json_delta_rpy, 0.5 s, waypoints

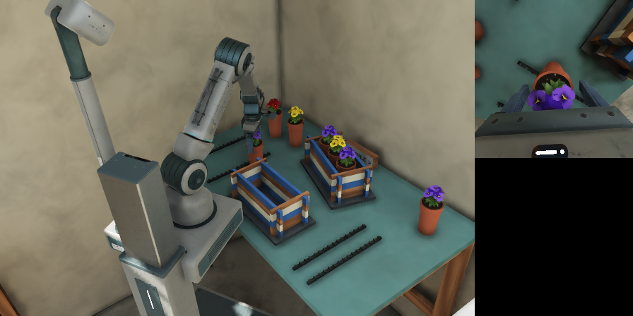R 547 16 903, -1 0 -100, -99 -17 0, 94. Base. Camera -757 -704 1913, 69 43 -59, 47 -88 -9

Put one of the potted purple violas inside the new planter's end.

{"arm": {"position": {"x": -0.5, "y": -0.2, "z": -0.2}, "grip": 0.55}}
